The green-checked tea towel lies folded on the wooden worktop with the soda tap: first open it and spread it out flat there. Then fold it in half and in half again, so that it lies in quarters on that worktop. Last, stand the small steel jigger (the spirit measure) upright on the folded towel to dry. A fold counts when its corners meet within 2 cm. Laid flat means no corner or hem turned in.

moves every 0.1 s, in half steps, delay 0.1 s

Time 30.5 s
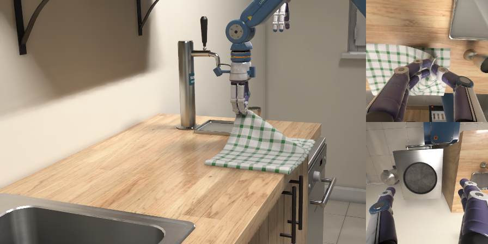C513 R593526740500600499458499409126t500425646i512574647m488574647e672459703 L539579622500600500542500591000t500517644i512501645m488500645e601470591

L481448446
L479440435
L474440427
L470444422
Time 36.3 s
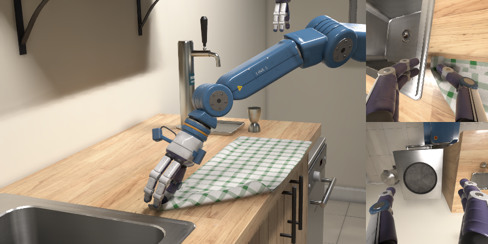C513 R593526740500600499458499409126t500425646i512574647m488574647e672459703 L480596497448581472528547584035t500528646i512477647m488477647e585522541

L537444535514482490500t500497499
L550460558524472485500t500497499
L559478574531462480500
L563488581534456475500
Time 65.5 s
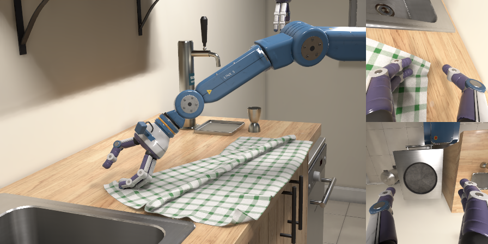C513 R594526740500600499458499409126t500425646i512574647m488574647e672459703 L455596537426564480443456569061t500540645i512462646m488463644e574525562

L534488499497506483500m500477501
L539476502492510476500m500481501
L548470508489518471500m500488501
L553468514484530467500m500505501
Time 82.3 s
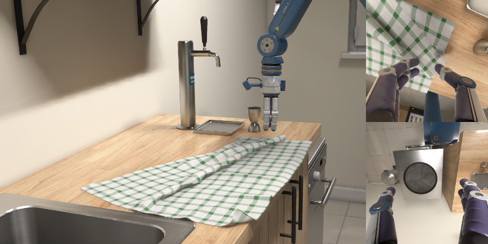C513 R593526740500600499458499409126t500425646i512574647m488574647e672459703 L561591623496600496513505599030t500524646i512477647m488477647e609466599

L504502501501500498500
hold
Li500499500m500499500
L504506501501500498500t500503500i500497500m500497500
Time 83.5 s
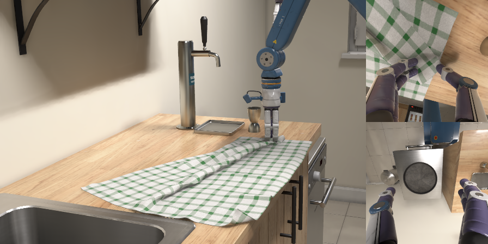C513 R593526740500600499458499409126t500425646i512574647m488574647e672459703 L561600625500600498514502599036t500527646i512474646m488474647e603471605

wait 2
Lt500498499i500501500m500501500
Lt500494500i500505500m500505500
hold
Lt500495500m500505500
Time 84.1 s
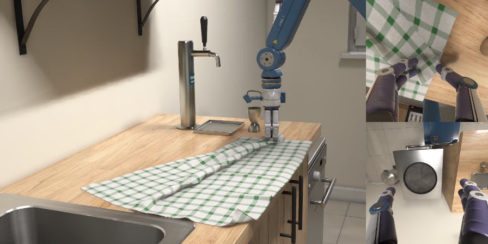C513 R593526740500600499458499409126t500425646i512574647m488574647e672459703 L561600625500600498514502599033t500525645i512475646m488475647e603471605

Lt500494500i500505500m500505500
Lt500494500i500505500m500505500
Li500505500m500505500
Lt500494500i500505500m500505500
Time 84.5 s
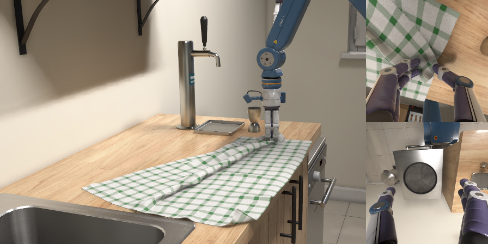C513 R593526740500600499458499409126t500425646i512574647m488574647e672459703 L562600625500600498514502599022t500519646i512479647m488480647e603471605

Lt500494499i500505500m500505500
Lt500493499i500505500m500505500
Lt500493499i500505500m500506500
Li500506500m500506500
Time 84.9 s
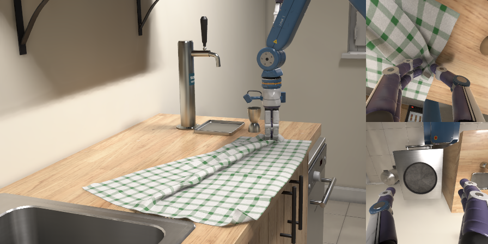C513 R593526740500600499458499409126t500425646i512574647m488574647e672459703 L562600625500600498514502599014t500515646i512483647m488483647e603471605

Lt500495500i500506500m500506500
Lt500495500i500506500m500506500
Lt500494499i500507499m500507499
Lt500493499i500502499m500507499
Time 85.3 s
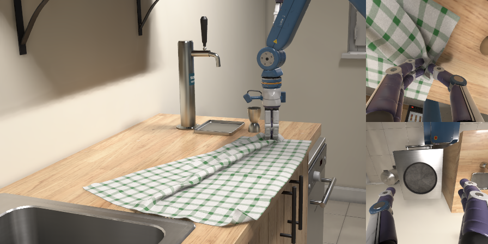C513 R593526740500600499458499409126t500425646i512574647m488574647e672459703 L562600625500600498514502599005t500509646i512487648m488488647e603471605

Lt500493499m500507499
Lt500499499m500507499
Lt500491495i500509497m500508496
Lt500482490i500516494m500515493
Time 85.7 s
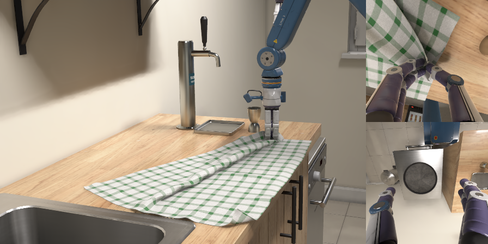C513 R593526740500600499458499409126t500425646i512574647m488574647e672459703 L562600625500600498514502599000t500507646i512488647m488491648e603471605

Lt500476486i500520491m500520490
hold
Lm500519491
hold
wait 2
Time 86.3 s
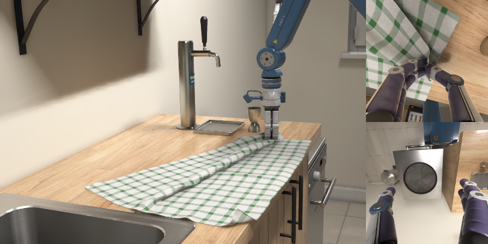C513 R593526740500600499458499409126t500425646i512574647m488574647e672459703 L561600625500600498514502599000t500505645i512492646m488492647e603471605

L501492498
L498482499
L494470498503500499500
L490466501503498499500
L481466507503496499500
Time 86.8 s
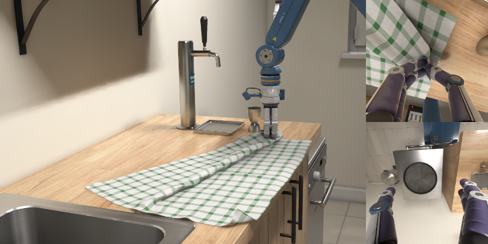C513 R593526740500600499458499409126t500425646i512574647m488574647e672459703 L561597625500600499514501599000t500504645i512492646m488492647e605470603

L469470513502496501500
L459474518500494500500
L449476521500492500500
L444480525500490500500
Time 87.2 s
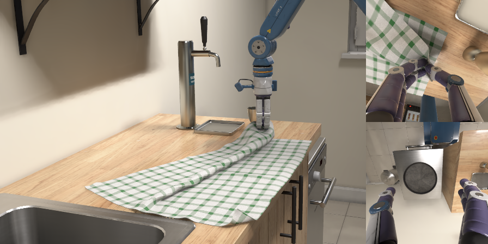C513 R593526740500600499458499409126t500425646i512574647m488574647e672459703 L554591628500600500511500599000t500504645i512492646m488492647e605469602

L442482526502490501500
L436486527502490501500
L434490526500490500500
L433492527500490500500
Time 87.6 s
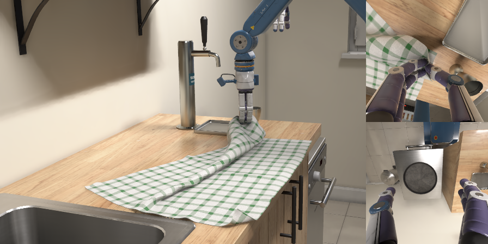C513 R593526740500600499458499409126t500425646i512574647m488574647e672459703 L541587634500600500504500600000t500504645i512492646m488492647e600474605

L432492529499488502500
L432494529501488503500
L435496529502490501500
L439500526502490501500
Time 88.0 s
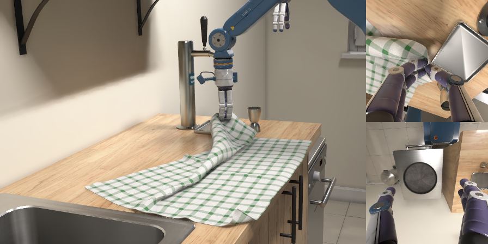C513 R593526740500600499458499409126t500425646i512574647m488574647e672459703 L526586640501600500496500600000t500504645i512492646m488492647e593483610

L441504527499488502500
L443510527499488502500
L456520523498488499500
L466526518500490500500
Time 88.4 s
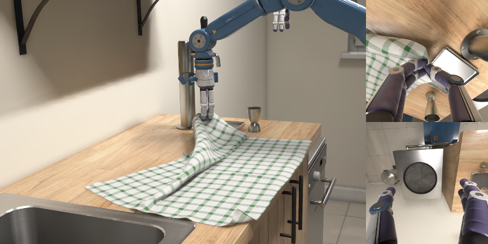C513 R593526740500600499458499409126t500425646i512574647m488574647e672459703 L512587646501600499488501599000t500504645i512492646m488492647e584496615

L471526514504490505500
L478528512507492512500
L484530509507492514500
L490534508507492514500
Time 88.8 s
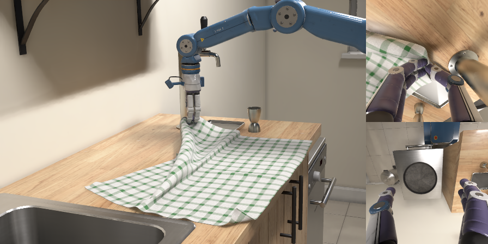C513 R593526740500600499458499409126t500425646i512574647m488574647e672459703 L501591652497600502481497598000t500504645i512492646m488492647e579510617

L496536507507492514500
L503538502507494512500
L508540498504496508500
L516540494502498504500
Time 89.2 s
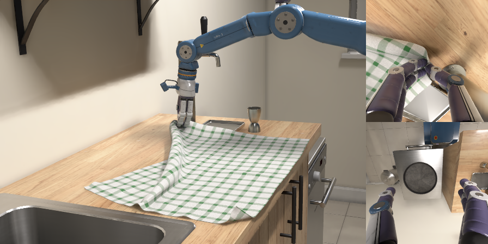C513 R593526740500600499458499409126t500425646i512574647m488574647e672459703 L493595656484598508476488596000t500504645i512492646m488492647e579513618

L523538491500498500500
hold
L533524486498500496500
hold
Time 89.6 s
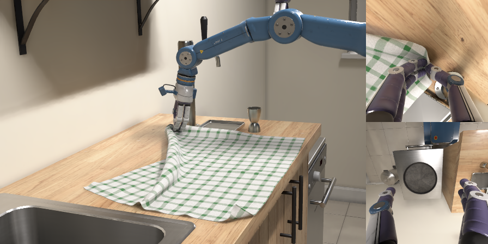C513 R593526740500600499458499409126t500425646i512574647m488574647e672459703 L490598657479597510475485596000t500504645i512492646m488492647e578517619

L537522484
hold
hold
hold
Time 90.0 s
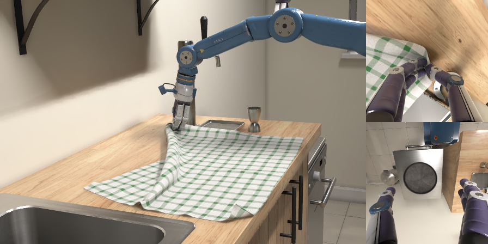C513 R593526740500600499458499409126t500425646i512574647m488574647e672459703 L489597658477597510476484596000t500504645i512492646m488492647e578516619

Lt500479487m500518491
L541528482t500489492i500508495m500510494
Lt500509499i500492500m500493499
Lt500520501i500481501m500481500
Lt500525502i500479502m500479501
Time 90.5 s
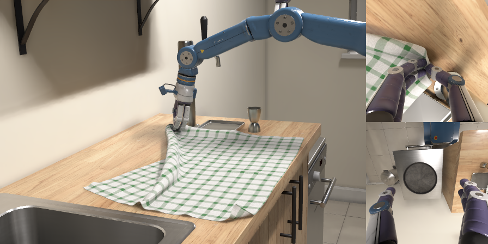C513 R593526740500600499458499409126t500425646i512574647m488574647e672459703 L490598658477597510476484596000t500506644i512491645m488492646e578515619

L537526484i500485501
Lt500509500m500493500
Li500498500
hold
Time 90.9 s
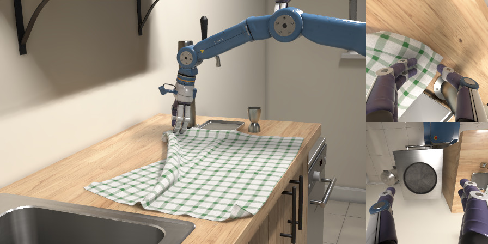C513 R593526740500600499458499409126t500425646i512574647m488574647e672459703 L490598658477597510476484596041t500530646i512472647m488472647e578515619

hold
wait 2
L537526484
hold
L539526485
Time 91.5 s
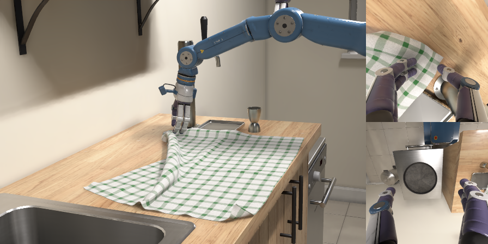C513 R593526740500600499458499409126t500425646i512574647m488574647e672459703 L489598658477597510476484596041t500529645i512472647m488472647e578516619

hold
hold
L538522482
L538518482
